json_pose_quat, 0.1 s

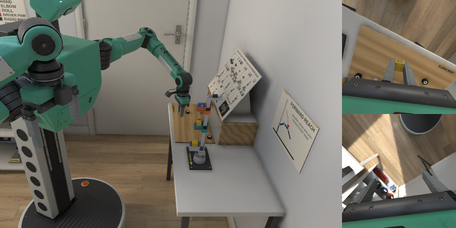R 399 -359 525, 1 -1 -100, 0 100 -1, 110. L 417 491 102, -1 1 -100, -67 74 1, 20. Base. Camera 822 -741 903, -30 79 -53, 92 39 6
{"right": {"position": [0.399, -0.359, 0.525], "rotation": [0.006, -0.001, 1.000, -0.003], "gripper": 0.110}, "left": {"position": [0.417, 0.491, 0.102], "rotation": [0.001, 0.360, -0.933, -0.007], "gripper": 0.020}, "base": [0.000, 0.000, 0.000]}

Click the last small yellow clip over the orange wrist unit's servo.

{"left": {"position": [0.441, 0.460, 0.145], "rotation": [0.007, 0.340, -0.940, -0.013], "gripper": 0.000}}
